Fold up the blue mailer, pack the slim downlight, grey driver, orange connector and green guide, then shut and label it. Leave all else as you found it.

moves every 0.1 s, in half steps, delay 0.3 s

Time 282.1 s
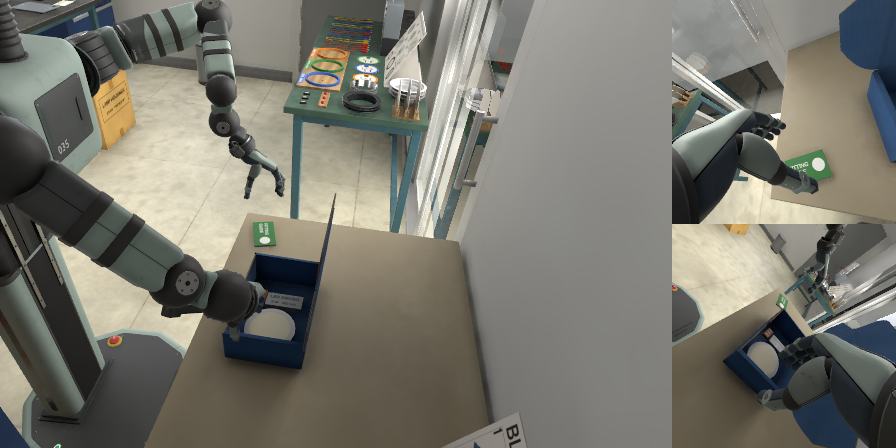C539 R477662377500600500512500599052t513507604i518571605m503571605r490571602e422567349 L473667481500595469412486455078t513506604i517416605m503415606r489415602e436579536

L493552508527526497500
L493548508525524496500
L496530507515516497500
L498510503
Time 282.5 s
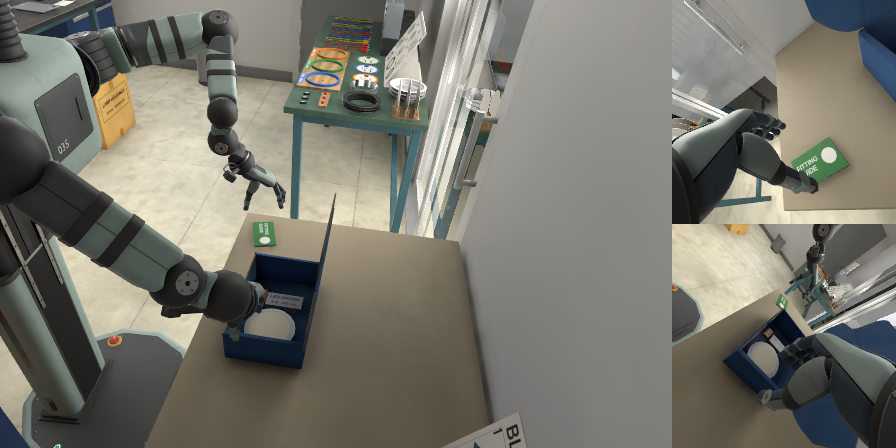C539 R477662376500600500512500599052t513507604i518571605m503571605r490571602e422567349 L473680483499600493404497473078t513506604i517416605m503415606r489415602e442585526

hold
hold
L497524501501500498500e503526499
L497548501501502498500
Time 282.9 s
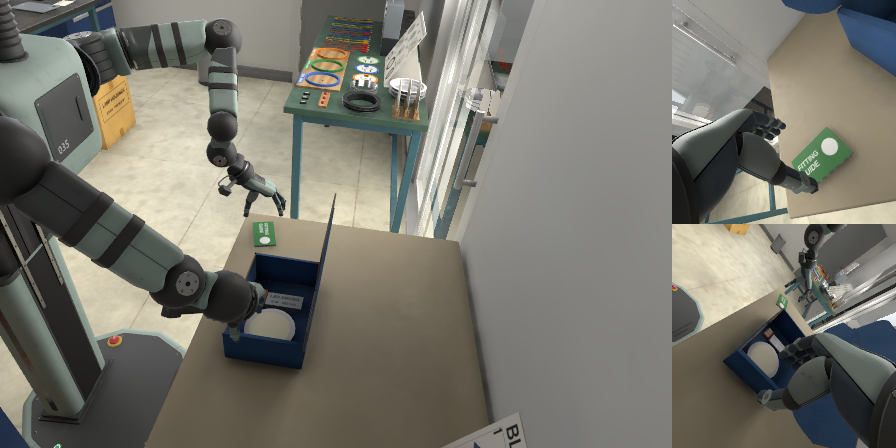C539 R477662376500600500512500599052t513507604i518571605m503571605r490571602e422567349 L472684484499600500402499480078t513506604i517416605m503415606r489415602e443587524

L497558501500504500500
L497550501t500497501i500501500m500501500r500502500
L496544502t500495501i500504500m500504500r500505500
L496538502500500500500t499496500r500504500
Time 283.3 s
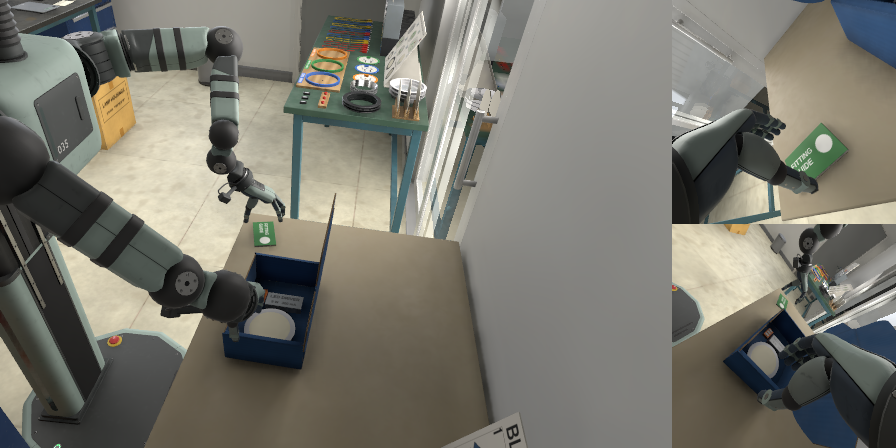C539 R477662376500600500512500599052t513507604i518571605m503571605r490571602e422567349 L472692484500600500402500481078t513506604i517416605m503415606r489415602e444593524

L497528501t499500500i500499500m500499500
L498518499t500496501i500502501m500501500
Lt500500499i500501500
L497502501t500499500i500501500m500500499
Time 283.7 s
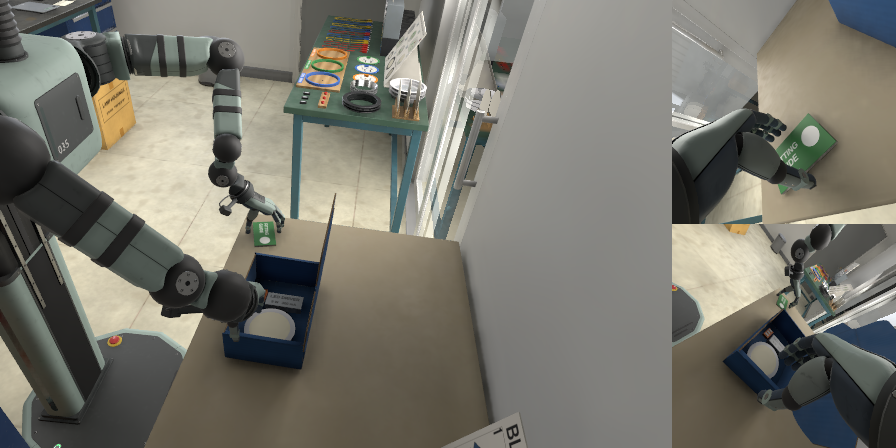C539 R477662377500600500512500599052t513507604i518571605m503571605r490571602e422567349 L472699484500600500402500481070t513502605i517419606m503418606r489419602e444597523

Lt500496500i500501500m500501500
Lt500493501i500503500m500503500
Lr500504500
Lr500505500
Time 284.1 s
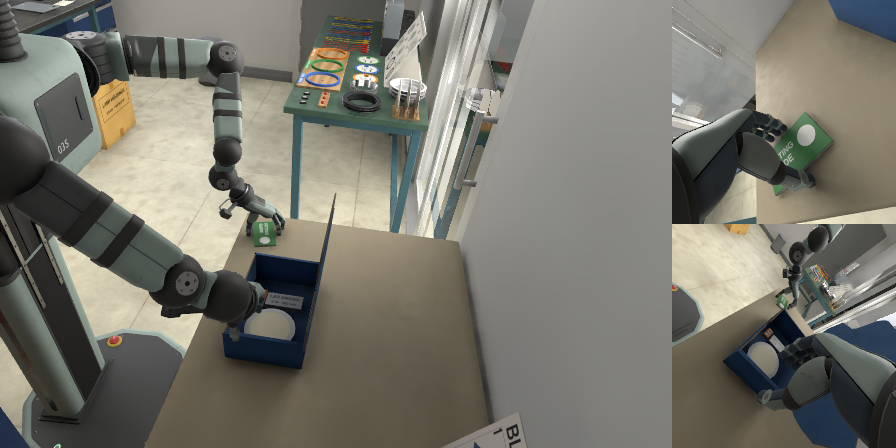C539 R477662376500600500512500599052t513507604i518571605m503571605r490571602e422567349 L472701484500600500402500481070t513501605i517420606m503417605r489419602e444599522

Li500501500
Lt500496500i500501500m500502500
Lr500501500
Li500501500
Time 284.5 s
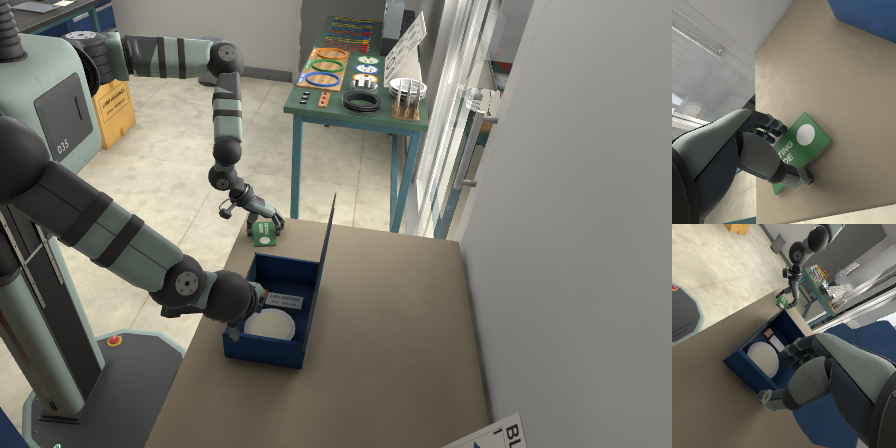C539 R477662376500600500512500599052t513507604i518571605m503571605r490571602e423567349 L472701484500600500402500481064t513497605i517423606m503419605r489423602e444599522

Lt500496500i500502500m500502500r500501500
Lm500503500r500502500
Lt500496500i500502500
L499500502t500496500i500502500r500502500
Lt500496500i500503500m500502501
Lt500496500r500502500
Lt500496500i500503500m500502500
L496500502t500496500r500502500
Lm500502500
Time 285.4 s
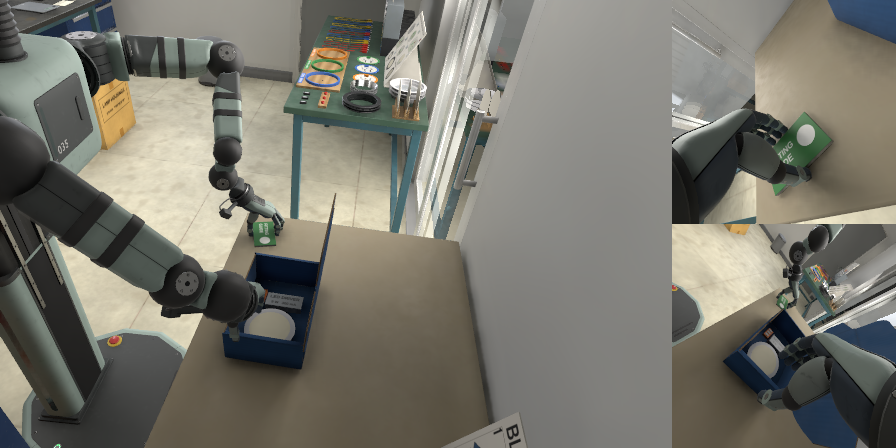C539 R477662376500600500512500599052t513507604i518571605m503571605r490571602e423567349 L472701484500600500402500481057t512494605i517425606m503423605r490427602e444599522

Lt500495499i500503500
Li500504500
Lt500493499i500505500m500503500
Lt500492500i500506500m500504500
L497502501i500507500
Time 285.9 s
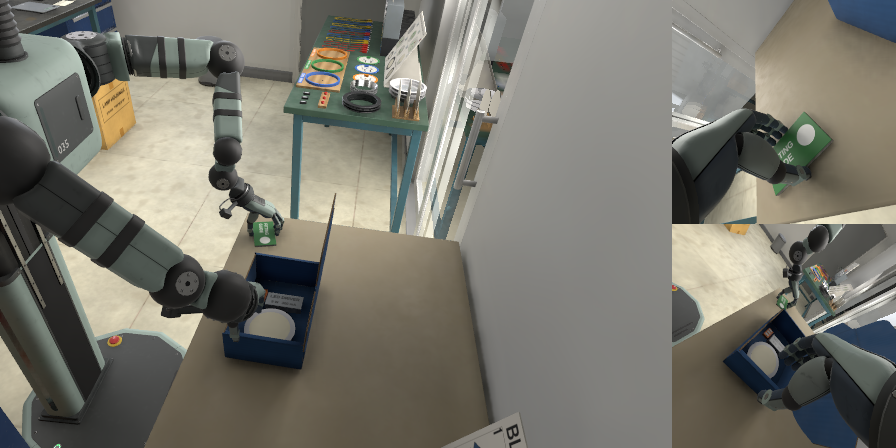C539 R477662376500600500512500599052t513507604i518571605m503571605r490571602e422567349 L472701484500600500402500481055t513493605i517425606m503424605r490427602e444599522

Lt500492500
hold
hold
L497496501t500493500i500505500
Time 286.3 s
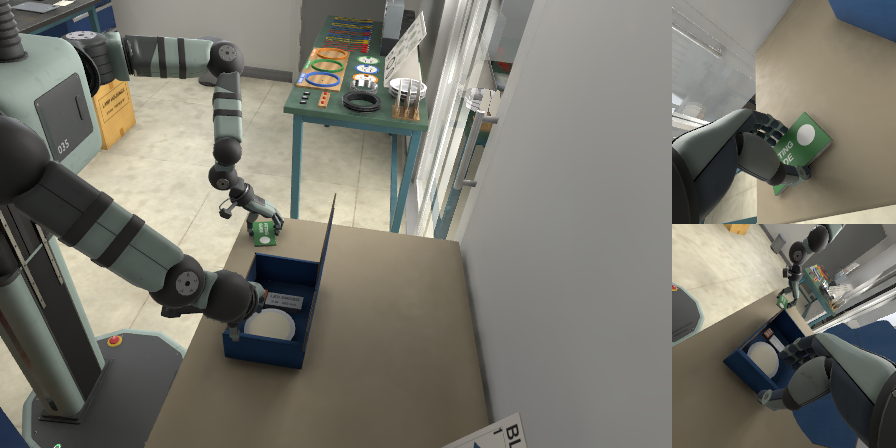C539 R477662376500600500512500599052t513507604i518571605m503571605r490571602e422567349 L472701484500600500402500481054t513493605i517426605m503425605r490427602e444599522

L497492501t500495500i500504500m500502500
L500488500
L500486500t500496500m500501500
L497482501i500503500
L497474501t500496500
